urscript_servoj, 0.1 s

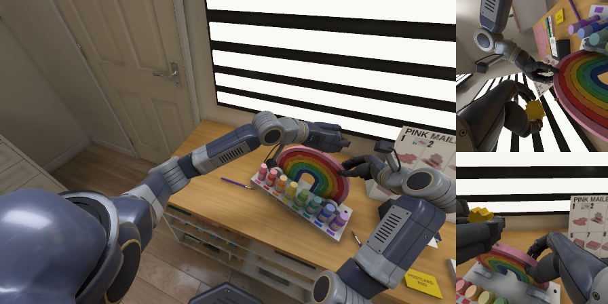R joints -8 34 21 100 13 -89 22, 582 -173 200, 19 55 -81, 94 -33 0, 12, tips 15 34 124, 23 61 125, 6 61 125, -10 43 56, -22 42 51. L joints 18 59 -59 89 58 -41 -77, 603 -89 297, 88 -28 -38, 29 96 -5, 44, tips 16 -17 124, 24 -76 125, 6 -77 125, -10 -43 56, -22 -42 51. Torso joints 550. Base. Camera 108 31 652, 64 28 -72, 40 -92 0
servoj([-0.1440, 0.5905, 0.3720, 1.7461, 0.2208, -1.5458, 0.3845]) # right
rq_move(222) # right
set_thumb([0.015, 0.034, 0.124]) # right
set_index([0.023, 0.061, 0.125]) # right
set_middle([0.006, 0.061, 0.125]) # right
set_ring([-0.010, 0.043, 0.056]) # right
set_little([-0.022, 0.042, 0.051]) # right
servoj([0.3123, 1.0279, -1.0335, 1.5548, 1.0133, -0.7234, -1.3447]) # left
rq_move(137) # left
set_thumb([0.016, -0.017, 0.124]) # left
set_index([0.024, -0.076, 0.125]) # left
set_middle([0.006, -0.077, 0.125]) # left
set_ring([-0.010, -0.043, 0.056]) # left
set_little([-0.022, -0.042, 0.051]) # left
set_torso([0.550])
set_base([0.000, 0.000, 0.0000])

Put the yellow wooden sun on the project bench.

servoj([-0.1433, 0.5929, 0.3717, 1.7464, 0.2200, -1.5487, 0.3855]) # right
rq_move(255) # right
set_thumb([0.016, 0.039, 0.122]) # right
set_index([0.023, 0.057, 0.124]) # right
set_middle([0.006, 0.057, 0.124]) # right
set_ring([-0.011, 0.043, 0.055]) # right
set_little([-0.021, 0.041, 0.051]) # right
servoj([0.3480, 1.0159, -1.0085, 1.5791, 1.0020, -0.7919, -1.2435]) # left
rq_move(177) # left
set_thumb([0.017, -0.040, 0.119]) # left
set_index([0.023, -0.064, 0.124]) # left
set_middle([0.006, -0.064, 0.122]) # left
set_ring([-0.010, -0.043, 0.055]) # left
set_little([-0.021, -0.041, 0.051]) # left
set_base([0.000, 0.000, -0.0001])
